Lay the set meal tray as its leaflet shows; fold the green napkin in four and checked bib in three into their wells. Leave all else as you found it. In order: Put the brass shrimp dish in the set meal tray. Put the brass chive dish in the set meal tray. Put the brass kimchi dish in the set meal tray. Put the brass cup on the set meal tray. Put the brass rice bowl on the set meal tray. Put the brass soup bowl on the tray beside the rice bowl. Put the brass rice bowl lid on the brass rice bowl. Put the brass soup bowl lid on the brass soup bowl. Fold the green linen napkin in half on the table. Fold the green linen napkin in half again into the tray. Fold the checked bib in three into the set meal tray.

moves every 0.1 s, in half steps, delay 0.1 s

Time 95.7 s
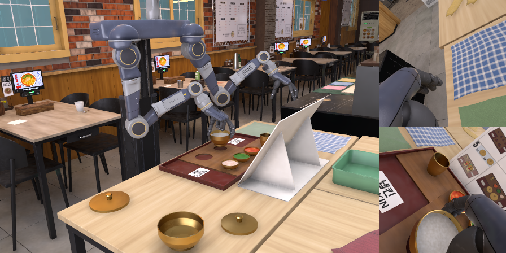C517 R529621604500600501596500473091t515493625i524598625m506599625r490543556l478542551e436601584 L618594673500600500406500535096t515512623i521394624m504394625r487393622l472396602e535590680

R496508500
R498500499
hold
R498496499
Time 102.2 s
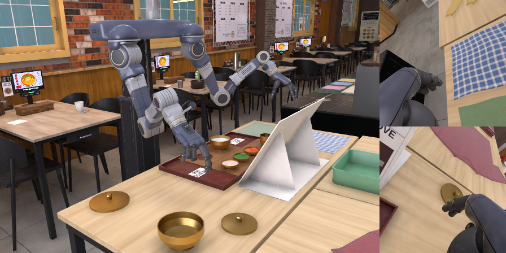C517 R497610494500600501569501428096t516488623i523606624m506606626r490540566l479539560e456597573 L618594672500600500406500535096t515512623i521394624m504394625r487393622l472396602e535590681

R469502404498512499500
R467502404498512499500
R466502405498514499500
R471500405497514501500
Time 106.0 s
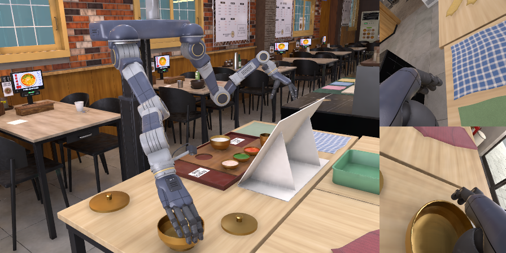C517 R488629435500600501549501413096t515464606i521630607m504630608r488631604l470624584e462573533 L618594672500600500406500535096t515512623i521394624m504394625r487393622l472396602e535590681

hold
R497500501
hold
hold
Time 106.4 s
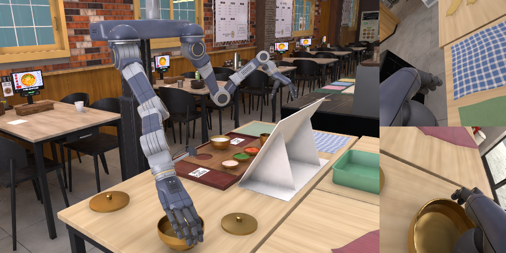C517 R488630435500600501549500413096t515464606i521630607m504630608r488631604l470624584e462573533 L618594672500600500406500535096t515512623i521394624m504394625r487393622l472396602e535590681

Rt500504505i500494505m500495505r500494505l502495506
hold
Ri500494505m500495504r500494505
Rt500503502i500494504m500495504r500495504l501495505
Rt500503502i500495504m500495504r500495504l501495505
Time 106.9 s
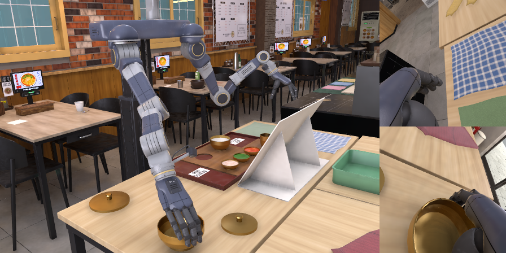C517 R488629435500600501549500413096t515468611i521624612m504625612r488625610l471619590e462573533 L618594672500600500406500535096t515512623i521394624m504394625r487393622l472396602e535590681

Rt500503502i500495504m500495504r500495504l501495505
Rt500503502i500501500m500495504r500495504l500495504
Rt500503502i500501499m500495504r500495504l500495504
Rt500503502m500495504r500494504l500495504
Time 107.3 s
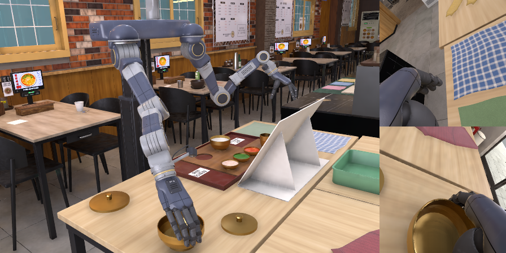C517 R488629435500600500549500413096t515472614i521621615m504619618r488619615l472612596e462573533 L618594672500600500406500535096t515512623i521394624m504394625r487393622l472396602e535590681

Rt500504502m500499500r500494504l500495504
Rt500504503r500496502l500496503
Rt500504503r500500499l500493505
Rt500504503r500500499
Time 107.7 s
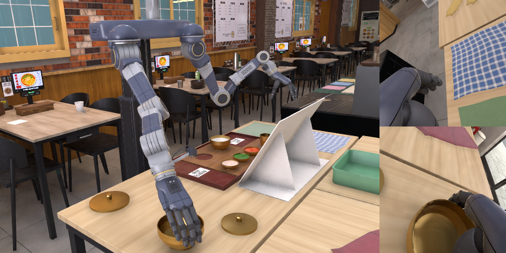C517 R488629435500600500549500413096t515477617i521622614m504618618r488614618l472607601e462573533 L618594672500600500406500535096t515512623i521394624m504394625r487393622l472396602e535590681

Rt500504502l500499501
Rt500505502i500496502m500498501l500507495
Rt500505502
Rt500506502i500495503m500496502l500503498
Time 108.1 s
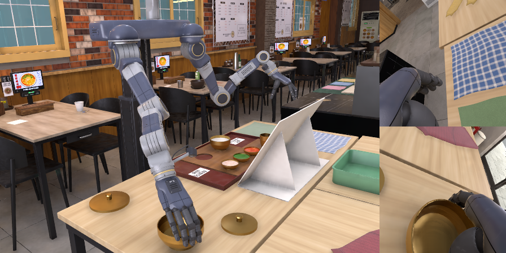C517 R488629436500600501549500413096t515480619i521620615m504617619r488614617l472608600e462573533 L618594672500600500406500535096t515512623i521394624m504394625r487393622l472396602e535590681

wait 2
Rt501506502i500497502
Rt501507502i500496502m500496501
Rt501508502
Rt500509502i499495502
Rt500509503m500495502r500499500
Rt500509503i500494503
Rt500510504m500494502
Rt500512504i500494503
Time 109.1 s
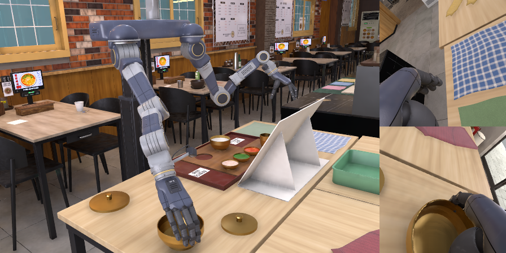C517 R488629435500600500549500413096t515485620i521618617m504616620r488614617l472609599e462573533 L618594672500600500406500535096t515512623i521394624m504394625r487393622l472396602e535590681

Rt500514504i500493503
hold
Rt500516504i500492504m500493502
Rt500517504r500499501
hold
Rt500518504i499490504m500492502r500498501
Rt500519504i499489504m500491502r500497501
Rt500520504i499488504r500496501
Rt500522504i500489504
hold
Rt500524505i500489505m500490502
R497500501t500525505
R499496502t500526505i500488505m500489502
R499494502t500528505i500487505
R497488501
R497484501t500530504i500486505r501496502
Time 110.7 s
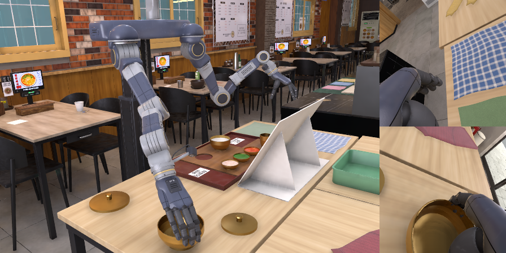C517 R488629436500600501549500413096t515486620i521617617m504616620r487613617l472609599e462573533 L618594672500600500406500535096t515512623i521394624m504394625r487393622l472396602e535590681

R498478499t499531504m500488502
R498478499t499532504i499485505
R497476501t499533504m500487502r501494502
R499482502t499534504i499484506r501493502
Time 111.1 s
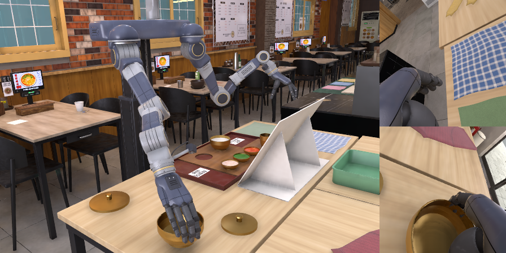C517 R488626435500600501549501413096t515486620i521616617m504616620r487613618l472609599e463573533 L618594672500600500406500535096t515512623i521394624m504394625r487393622l472396602e535590681

hold
R499494502t499535503
hold
hold
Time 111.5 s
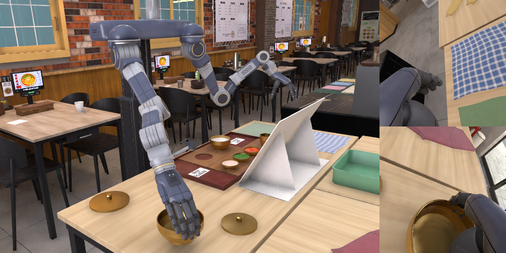C517 R488624435500600501549501413096t515487621i521617617m504616620r487613618l472609599e463573533 L618594672500600500406500535096t515512623i521394624m504394625r487393622l472396602e535590681

hold
Rm501485503
R498494504
hold
